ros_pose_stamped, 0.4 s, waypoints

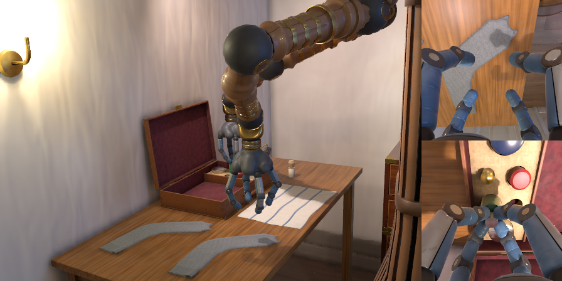R 696 -281 883, 0 0 -100, 80 59 0, 15, tips 0 -18 178, 17 0 179, 0 17 179, -18 -1 179. L 406 302 929, 0 0 -100, -82 -58 0, 80, tips 0 50 179, 49 0 179, 0 -49 179, -49 0 179. Base. Camera -35 1590 1484, 40 -88 -25, -92 -40 -5
right_pose: {position: {x: 0.6959, y: -0.2807, z: 0.8829}, orientation: {x: -0.450, y: -0.893, z: -0.001, w: 0.001}}
right_gripper: {position: 0.0154}
right_thumb: {thumb_x: 0.0000, thumb_y: -0.0176, thumb_z: 0.1783}
right_index: {index_x: 0.0173, index_y: 0.0002, index_z: 0.1787}
right_middle: {middle_x: 0.0001, middle_y: 0.0173, middle_z: 0.1794}
right_ring: {ring_x: -0.0177, ring_y: -0.0006, ring_z: 0.1788}
left_pose: {position: {x: 0.4058, y: 0.3017, z: 0.9291}, orientation: {x: -0.888, y: 0.459, z: 0.002, w: 0.001}}
left_gripper: {position: 0.0796}
left_thumb: {thumb_x: 0.0000, thumb_y: 0.0498, thumb_z: 0.1788}
left_index: {index_x: 0.0494, index_y: 0.0001, index_z: 0.1791}
left_middle: {middle_x: 0.0001, middle_y: -0.0493, middle_z: 0.1787}
left_ring: {ring_x: -0.0495, ring_y: 0.0002, ring_z: 0.1788}
base: {forward: 0.0000, left: 0.0000, turn_left: 0.000}

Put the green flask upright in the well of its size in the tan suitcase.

right_pose: {position: {x: 0.6954, y: -0.2812, z: 0.8634}, orientation: {x: -0.450, y: -0.893, z: -0.001, w: 0.000}}
right_gripper: {position: 0.0005}
right_thumb: {thumb_x: 0.0000, thumb_y: -0.0094, thumb_z: 0.1739}
right_index: {index_x: 0.0043, index_y: 0.0018, index_z: 0.1717}
right_middle: {middle_x: 0.0001, middle_y: 0.0024, middle_z: 0.1707}
right_ring: {ring_x: -0.0038, ring_y: -0.0006, ring_z: 0.1710}
left_pose: {position: {x: 0.4057, y: 0.3018, z: 0.9291}, orientation: {x: -0.888, y: 0.459, z: 0.002, w: 0.001}}
left_gripper: {position: 0.0793}
left_thumb: {thumb_x: 0.0000, thumb_y: 0.0498, thumb_z: 0.1792}
left_index: {index_x: 0.0497, index_y: 0.0001, index_z: 0.1792}
left_middle: {middle_x: 0.0001, middle_y: -0.0488, middle_z: 0.1787}
left_ring: {ring_x: -0.0490, ring_y: 0.0000, ring_z: 0.1789}
base: {forward: -0.0001, left: -0.0001, turn_left: 0.000}
